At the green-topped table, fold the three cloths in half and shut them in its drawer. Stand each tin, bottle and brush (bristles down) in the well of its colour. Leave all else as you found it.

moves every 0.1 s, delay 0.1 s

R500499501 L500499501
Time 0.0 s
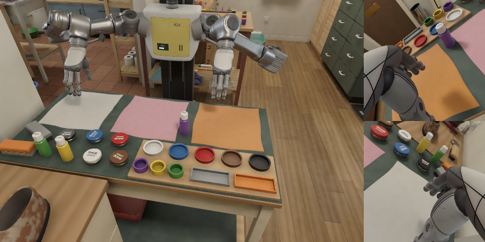C539 R400620461500600500485500401104t509490633i525612635m507613635r489613631e347594547 L535617449500600500515500599104t509510633i525388635m507387635r489387631e606613508

R500497501 L500497501
R500493501e501495498 L500493501e499495499
R500487501e501488499 L500487501e499488500
R500481501e501482499 L501481501e499482500
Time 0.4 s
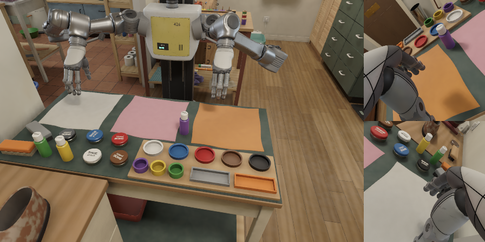C539 R400619461500600500485500401104t509490633i525612635m507613635r489613631e347593547 L534615448500600500515500599104t509510633i525388635m507387635r489387631e606612508

R501476502e501479498 L501476502e499478499
R501471501e502477497 L500472501e498476497
R500475501e502480497 L500475501e497479497
R500481501e501483498 L500480501e498482499
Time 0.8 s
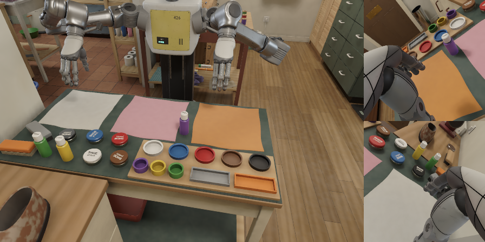C539 R400608461500600500485500401104t509490633i525612635m507613635r489613631e347584547 L534605449500600500515500599104t509510633i525388635m507387635r489387631e606603508

R500480501e501481499 L500479501e499481500
R500477501e501478499 L500477501e499478499
R500478501e501481498 L500479501e499481499
R500480501e501483498 L500481501e499483499
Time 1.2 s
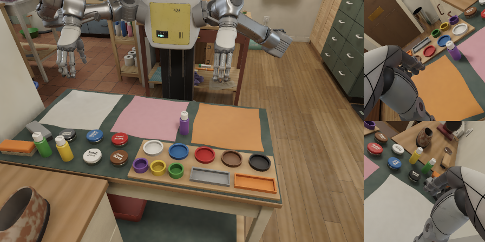C539 R400600461500600500485500401104t509490633i525612635m507613635r489613631e347575547 L534596449500600500515500599104t509510633i525388635m507387635r489387631e606594508

R501481501e501483498 L500481501e499483499
R500483501e501485499 L500483501e499484500
R500480501e501482498 L501480501e499482500
R500477501e501478498 L501476501e499479499
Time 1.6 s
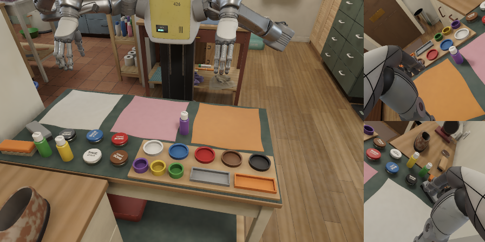C539 R400592461500600500485500401104t509490633i525612635m507613635r489613631e347568547 L534589449500600500515500599104t509510633i525388635m507387635r489387631e606587508

R501479502e501481498 L500479502e499481499
R500481502e501483498 L500481501e499482499
R500481501e501483498 L500482501e499483499
R500482501e501484498 L500482501e498484499
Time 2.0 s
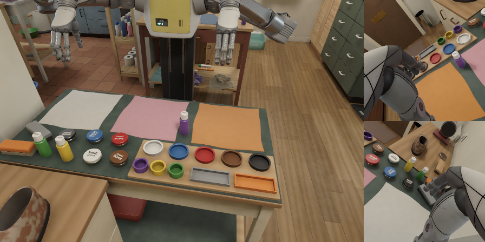C539 R400583461500600500485500401104t509490633i525612635m507613635r489613631e347559547 L535580448500600500515500599104t509510633i525388635m507387635r489387631e606578508

R501484501e501484499 L500484501e499484500
R501488501e500486499 L500488501e500487501
R500494501 L501494502
hold
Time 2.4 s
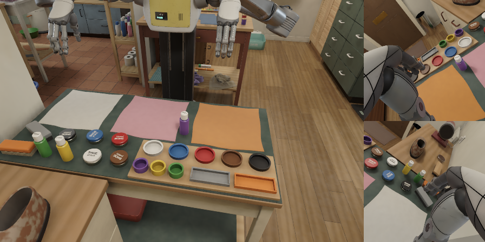C539 R400578461500600500485500401104t509490633i525612635m507613635r489613631e347552547 L534575449500600500515500599104t509510633i525388635m507387635r489387631e606571508

hold
hold
L500498501
hold
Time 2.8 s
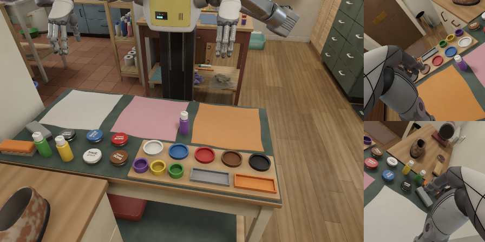C539 R400578461500600500485500401104t509490633i525612635m507613635r489613631e347552547 L535575449500600500515500599104t509510633i525388635m507387635r489387631e607571508

L500499501 B496494500
B487483500
B478470500
B471461500
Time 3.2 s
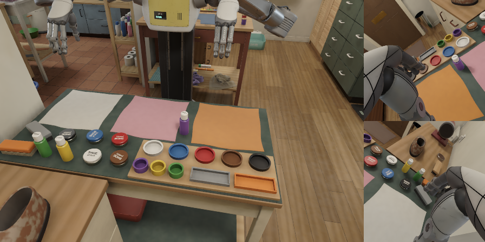C539 R398578464499600501485501401104t509490633i525612635m507613635r489613631e344552550 L532576451500600501515499599104t509510633i525388635m507387635r489387631e604571511

B467455500
B467455500
B470459500
B477468500
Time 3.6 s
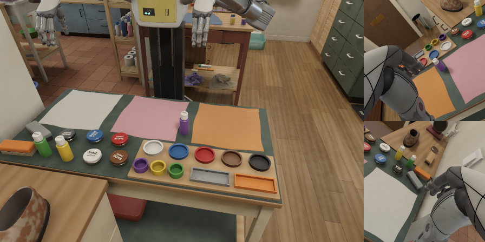C539 R379578482500600500485500401104t509490633i525612635m507613635r489613631e328552566 L514574469500600500515500599104t509510633i525388635m507387635r489387631e588571526

B485479500
hold
hold
hold
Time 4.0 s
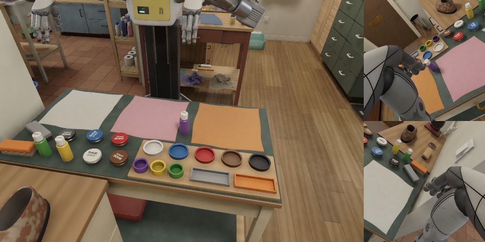C539 R373578488500600500485500401104t509490633i525612635m507613635r489613631e320552573 L507574475500600500515500599104t509510633i525388635m507387635r489387631e580571535

hold
hold
hold
hold
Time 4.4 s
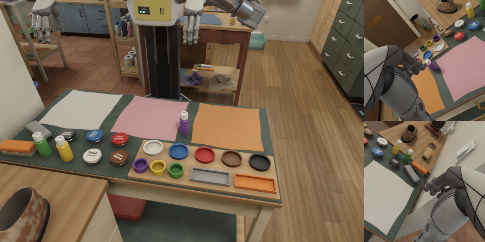C539 R374578487500600500485500401104t509490633i525612635m507613635r489613631e320552574 L508575475500600500515500599104t509510633i525388635m507387635r489387631e580571535

hold
hold
hold
R507502503499500500500t500501500m500499500r500499500
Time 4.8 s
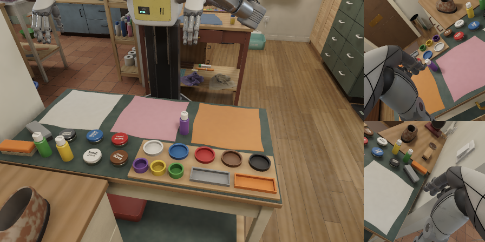C539 R374578487500600500485500401104t509490633i525612635m507613635r489613631e320552574 L508575475500600500515500599104t509510633i525388635m507387635r489387631e580571535

R515506503498500500500t500504501i500498501r500496500
R524512504496500501500t500514503i500492502m500495500r500496500
R533516505495500501500t501503500i500498500m500497500r500498500
R541519506494500501500t500502499i500500499m500495500r500496500
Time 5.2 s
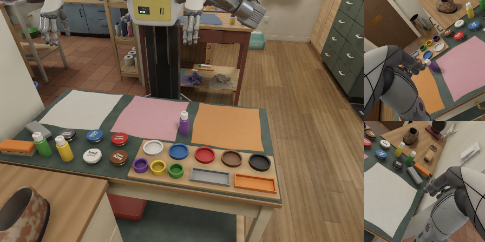C539 R381582488499600496485496401093t510498635i525605637m506610635r489609631e321553572 L508575475500600500515500599104t509510633i525388635m507387635r489387631e580571535

R545520507494500501500t500499498i500503498m500495500r500495500
R547522508494500501500t500502499i500499498m500495500r500495500
R547523507494500501500t501505500i500497498m500494500r500495500
R547523507493501501500t501506500m500495500r500495500e526520472
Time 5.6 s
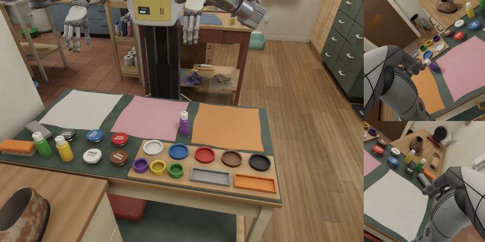C539 R400591490498599487484487402088t510499633i524602637m506604635r489604631e327558564 L508575475500600500515500599104t509510633i525388635m507387635r489387631e580571535

R547523507493501501500t501506500i501496499m500494500r500494500e531521471
R547523508493500501500t501506500i500496500m500495500r500495500e534521472
R547522508494500501500t501506500i500494500m500494500r500494500e536521473
R547522508494500501500t501506500i500493500m500492500r500495500e538513473
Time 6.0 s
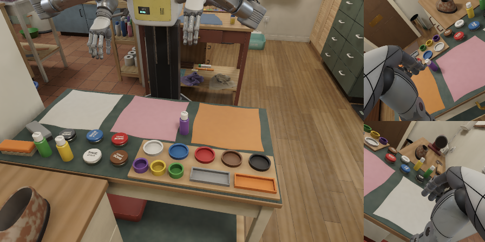C539 R420601493496597478484477404074t511506633i525597636m506597635r489597631e340566552 L508575475500600500515500599104t509510633i525388635m507387635r489387631e580571534

R547522507493500501500t501506501i500491500m500494500r500494500e540496472
R547523506492500501500t501505501i500490500m500493500r500493500e544484471
R546524506492500501500t501506500i500495500m500494500r500491500e549481472
R544525505493500501500t501508500i500495500m500492500r500489500e552480474
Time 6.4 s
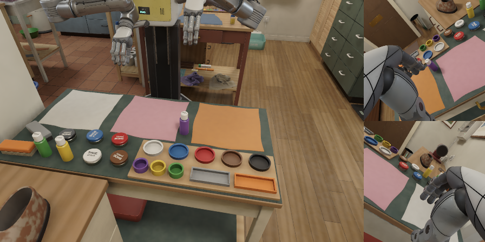C539 R440611494495594467484467407058t512513634i525586636m506588635r489589631e357566540 L508575475500600500515500599104t509510633i525388635m507387635r489387631e580571534

R543526503494500501500t502509500i500495500r500495500e558483478
R542527500495500501500t501504500i500495500m500495500r500495500e561486482
R541528499496500501500t501503500i500495500m500495500r500495500e562487486
R541531498496500501500t501503500i500495500m500495500e565489490
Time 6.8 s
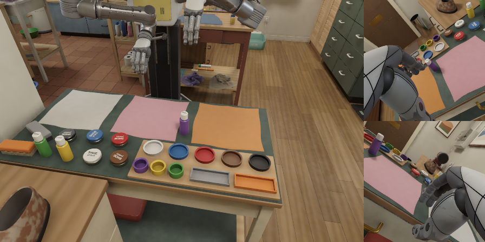C539 R459623494493591459484459410043t514522634i525580636m506581635r489580631e381558530 L508575475500600500515500599104t509510633i525388635m507387635r489387631e580570535

R540530496495500501500t501505500i500495500m500495500r500495500e567491495
R539532494494499501500i500495500m500495500r500495500e565498500
R535533493494499501500t501504500i500495500m500495500r500495500e560508505
R526532491t501504500i500496500m500496500e547512507
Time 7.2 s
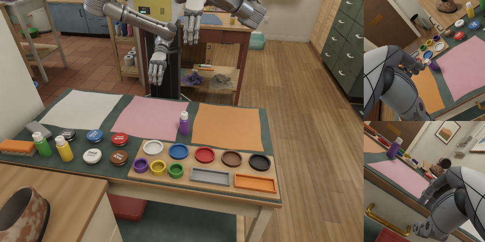C539 R476637492491587452485452414032t515526634i525574636m506574635r489574631e410555528 L509575475500600500515500599104t509510633i525388635m507387635r489387631e580571534

R517531490499500499500t501504500e527519506
R507524490t500505499i500497499
R500518492t501509498i500494498m500497499
R498508496t500499500i500499500m500499500
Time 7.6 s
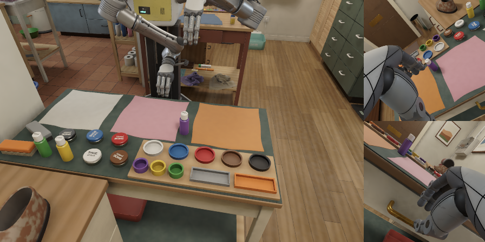C539 R482649487491586450485450415023t515531634i525570635m506571635r489571631e424562531 L508575475500600500515500599104t509510633i525388635m507387635r489387631e580571534

Rt500501500i500499500m500499500
R499499501t499496501i500503501m500501500
Rm500501500
hold
hold
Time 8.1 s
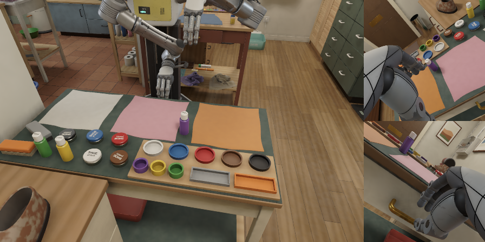C539 R482651486492587451485450415023t515531634i525570635m506570635r489571631e423564531 L508575475500600500515500599104t509510633i525388635m507387635r489387631e580571534

R499498502
R498498502
hold
hold
hold
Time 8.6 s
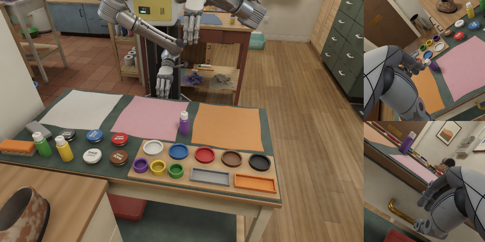C539 R481650486492587451485450415023t515531634i525570635m506571635r489571631e423564531 L508575475500600500515500599104t509510633i525388635m507387635r489387631e580571534

R499506497
R498513493
R497517491
R497517491e498522503
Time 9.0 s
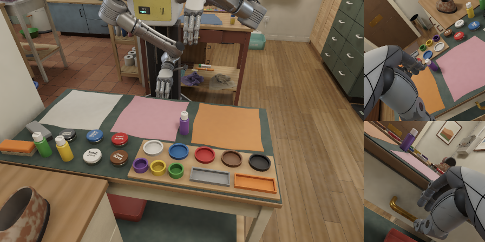C539 R481654484491587451485450415023t515531634i525570635m506571635r489571631e423566531 L508575475500600500515500599104t509510633i525388635m507387635r489387631e580571534

R498514492e496523503
R498512493e494521503
R498509496e497515502
R498506497e499508501
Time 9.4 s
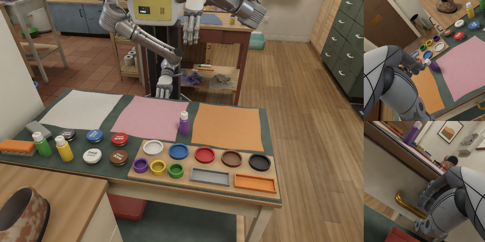C539 R480661480491587451485450415023t515531634i525570635m506571635r489571631e422573532 L508575475500600500515500599104t509510633i525388635m507387635r489387631e580571534

R499503499e501505501
Re501503501
R499499500500500500500
Rt500501500i500499500m500499500r500498500
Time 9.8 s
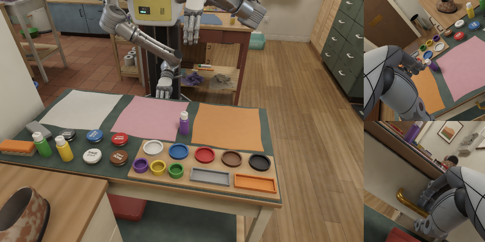C539 R480662480491586450485450415023t515531634i525570635m506570635r489571631e422575532 L508575475500600500515500599104t509510633i525388635m507387635r489387631e580571534

Rt501504500i500496500m500496500r500495500
Rm500496500
Rt501504500i500495500m500496500r500495500
Rt500503500i500495500m500496500r500495500
Rt500503500i500497500m500501500r500495500
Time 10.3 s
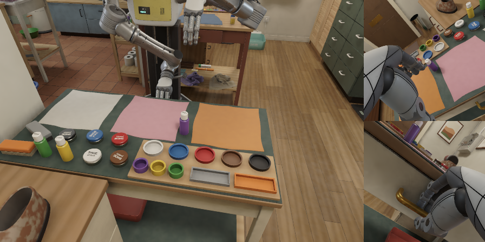C539 R480662479491586451485450415016t516535634i525566635m506566635r489566631e422575532 L508575475500600500515500599104t509510633i525388635m507387635r489387631e580571534

Rt500503501i500501500m500501500r499500500
Rt500503501r500501499
Rt501504500
Rt501506500
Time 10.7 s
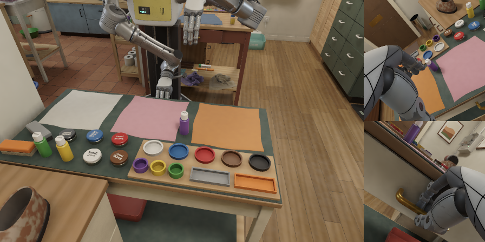C539 R480662479491587451485450415012t516538635i525566636m506567635r488565632e422575532 L508575475500600500515500599104t509510633i525388635m507387635r489387631e580571534

Rt501506500
Rt500506498i499495499m500498499
Rt502516493i499489496m500494498r500498499
Rt503527487i498483493m500491496r500496499
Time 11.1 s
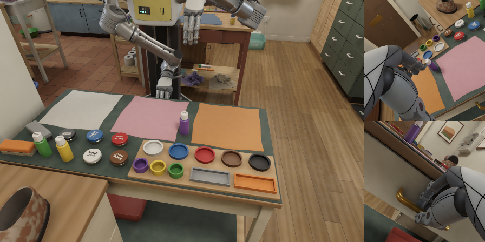C539 R480662480491587451485450415010t517541635i525567636m506567635r489566631e422575532 L508575475500600500515500599104t509510633i525388635m507387635r489387631e580571534

Rt503530486i498482493m500491496
Rt503529486
Rt503529486r500496499
Rt503529486
Rt503529487
Rt503529486
Rt503529486m499492497
Rt503529486
R501498502t503529486
Rt503529486
Rt503529486r500495498
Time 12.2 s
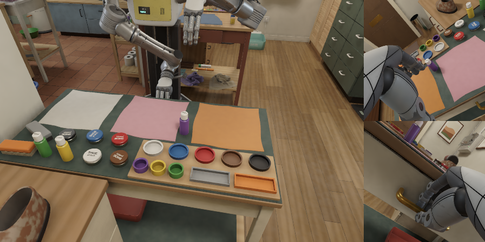C539 R480662479491587451485450415006t517542634i526564635m506565635r489565631e422575532 L508575475500600500515500599104t509510633i525388635m507387635r489387631e580571534

Rt503529486
Rt503529486
R501498503t503529486r500496499
R501498507t503529486e497507501
R502498513t503529486e497508501
R503498518t503528486r500495498e498507501
R504498522t503528487e499508502
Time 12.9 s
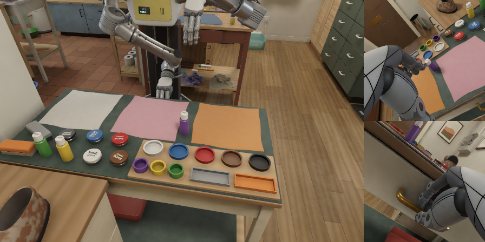C539 R480662481491586451485450415006t517543634i526565635m506566635r489565631e421577533 L508575475500600500515500599104t509510633i525388635m507387635r489387631e580571534

R505498526t503528487e501507502
R505498528t503528487e504505502
R505498529t503528487
R505498528t502528487
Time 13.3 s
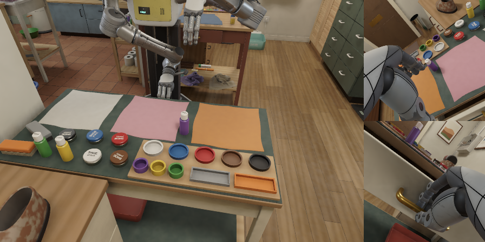C539 R482662489491586450485450415007t517543634i526565635m506565635r489565631e421579533 L508575475500600500515500599104t509510633i525388635m507387635r489387631e580571534

R505498529t502528487
R505498529t502528487e507508504
R505498529t502528487e506508504
R505498528t502528487e508507504
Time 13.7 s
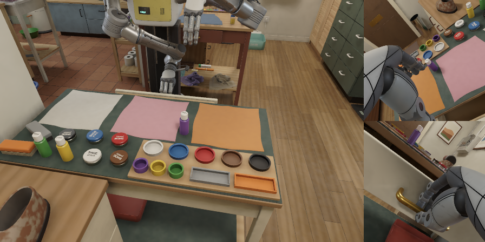C539 R484662501491586450485450415007t517543634i526565635m506565635r489565631e423580534 L508575475500600500515500599104t509510633i525388635m507387635r489387631e580571534

R505498528t502528487e509506504
R505498528t502528487
R505498529t502528487
R505498529t502528487
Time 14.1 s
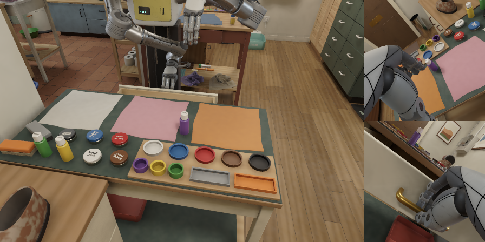C539 R486662512491586450485450415007t517543634i526565635m506565635r489565631e427583536 L508575475500600500515500599104t509510633i525388635m507387635r489387631e580571534

R505499529t502528487e508510506
R505499527t502528487e508510506
R504498525t502528487e508508506
R503498520t502528487
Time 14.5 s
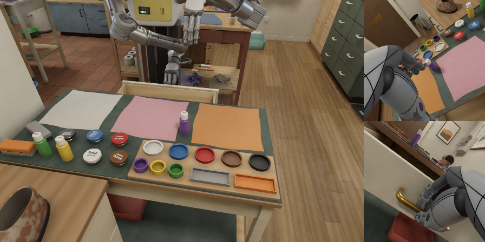C539 R488662522491586450485450415007t517543634i526565635m506565635r489565631e430586538 L508575475500600500515500599104t509510633i525388635m507387635r489387631e580571534

R503498516t502528487
R502498511t502528487
Rt502528487
Rt502528487
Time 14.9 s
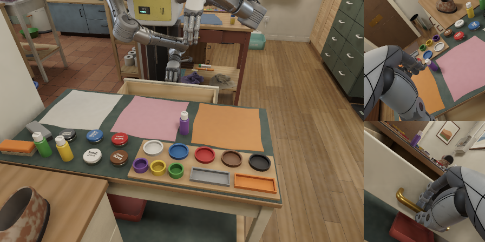C539 R489662528491586450485450415007t517543634i526565635m506565635r489565631e433587539 L508575475500600500515500599104t509510633i525388635m507387635r489387631e580571534

Rt502528487
Rt502528487
R500498504t502528487
R501499506501500500500t502528487
R501498510503500499500t502528487
R502498514504500499500t502528487
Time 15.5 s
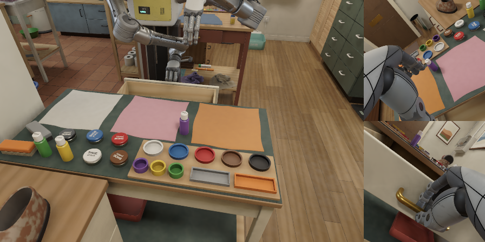C539 R489662529491587451485450415006t517543634i526565635m506565635r489565631e433588540 L508575475500600500515500599104t509510633i525388635m507387635r489387631e580571534

R502498516504500499500t502528487i496482493
R503498519505500499500t502528487e505499501
R503498520506500499500t502528487e506498501
R503498520506501499500t501528487m500491496e504499501
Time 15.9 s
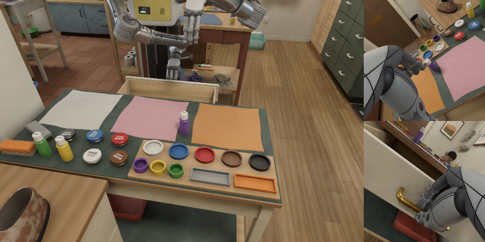C539 R490662535492590456485455412007t517543634i524565635m506565635r489565631e434588540 L508575475500600500515500599104t509510633i525388635m507387635r489387631e580571534

R502499519506501499500t501527488e503501502
R502499518506500499500t501526488e502501501
R502500515505500499500t501525489i499480492m500489495e500501500
R501500512505500499500t500523489i498479491m500488494
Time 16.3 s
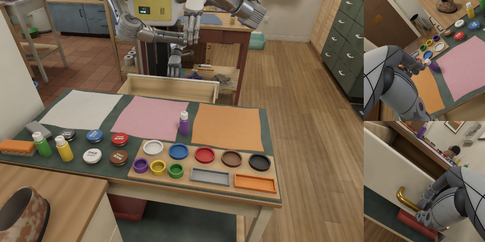C539 R492662542493592462484461409006t518545633i524567636m506567636r489566631e436587541 L508575475500600500515500599104t509510633i525388635m507387635r489387631e580571534

R501501508t500523489i498478491m500489494
Rt499522490
Rt499521490
Rt499521490
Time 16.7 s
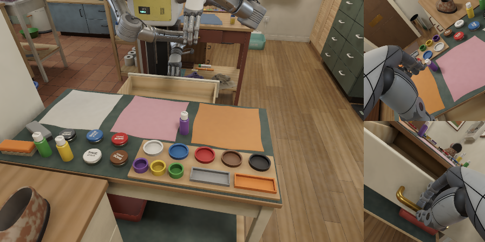C539 R492661544493593464483463408005t518547633i526567636m507568637r489565631e437588541 L508575475500600500515500599104t509510633i525388635m507387635r489387631e580571534

Rt499521490
R500501502t499511496i498488496m500494497r500497499
R499501500t500501500i499500500m500499500r500499500
R499502499t500499500i500501500m500501500r500501500e492503498
Re492504498
Rt500499499i500500499m500501499r500501500
Rt500499500i500500499m500501499r500501500
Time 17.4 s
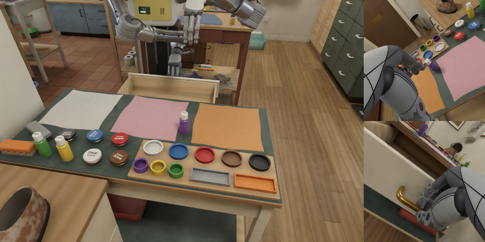C539 R492661544493593465484464408009t518545633i526570637m507569638r489567631e436588541 L508575475500600500515500599104t509510633i525388635m507387635r489387631e580571534

R499501499t499494500i500503499m500504498r500505500
Rt498490501m500505498r500507500
Rt498490501i499502499m500504498r500506500
Rt499493501i499499499m500501498r500504500
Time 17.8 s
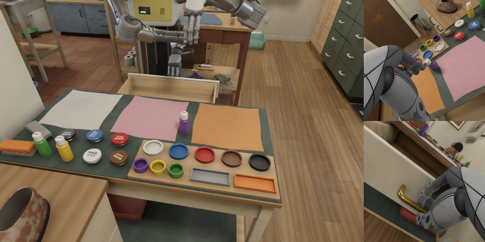C539 R492662544493593465484464408017t517540633i526574636m507573637r489572631e436589541 L508575475500600500515500599104t509510633i525388635m507387635r489387631e580571534

R499495501502500499500t499496501m500500498r500499500
R500486503504500499500i499497500m500499498r500497500e497489495
R499480504506499499500t500503499i499499500m500498499e493485492
R499479504507498499500t500507498i500498500m500497500r500497500e485491491
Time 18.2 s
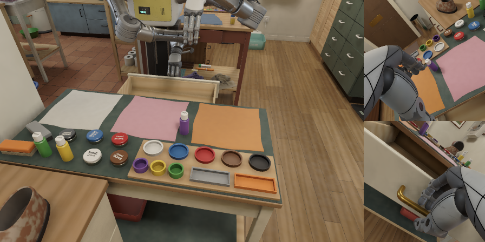C539 R492660545494594467483467407025t516532634i525573635m507574634r489574631e435587540 L508575475500600500515500599104t509510633i525388635m507387635r489387631e580571534

R498477502510496499500t500506498e478493490
R497475499513494499500t499499500r500499500e472487487
R495472496514492499500t498491501i500502500m500503501r500503500e468479485
R493471494514491498500t498490501i500503500e467469484
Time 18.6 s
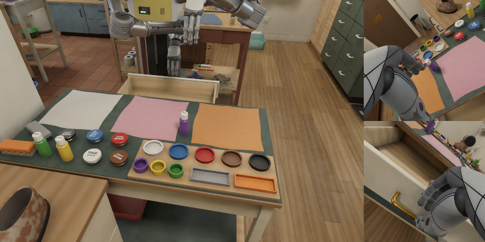C539 R492650546497598481488481403017t517538633i525571635m507571634r489571631e427582536 L508575475500600500515500599104t509510633i525388635m507387635r489387631e580571534

R486472490512493498500t499492501m500503501r500503500e469454484
R476474485509497499500t499495500i500503500m500503500r500503500e464453486
R466477479506500500500i500503500m500503500r500503500e457463491
R459482476503503500500t499497500i500503500m500503500r500503500e451475495
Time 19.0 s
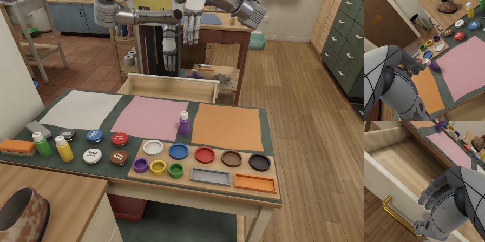C539 R486639542500600497498497400031t515527634i525574635m507574635r489575631e414566529 L508575475500600500515500599104t509510633i525388635m507387635r489387631e580571534

R457484474501504500500i500502500m500502500r500502500e450481499
R457485474500504500500t499497500i500503500m500503500r500503500e449483502
R456485474500504500500t499497500i500503500m500503500r500503500e449483505 L497501501t500499500i500501500m500501500r500501500e499497499
R456485474500504500500r500503500e450483508 L491504499e501493499
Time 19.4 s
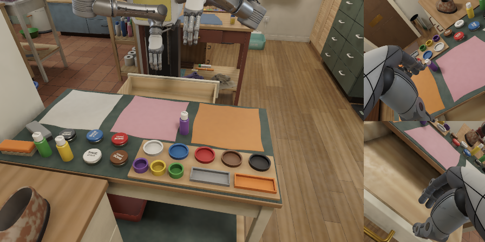C539 R469632531500600500493500400038t514524634i525578635m507578635r489578631e393556528 L508575475500600500515500599104t509510633i525388635m507387635r489387631e580571534

R457486473500504501500t500497500i500502500m500502500r500502500e450484512 L483508496t500497501i500503501m500503500r500503500e494496494
R457486472500504501500i500502500m500502500r500502500 L476511494t500494501i500503501m500502500e486502489
R456489472500503500500t500497500i500503500m500503500r500502500 L470516492t500497500i500503500r500501500
R457490472499503500500r500502500 L465518490t500497500i500504500m500504500r500503500
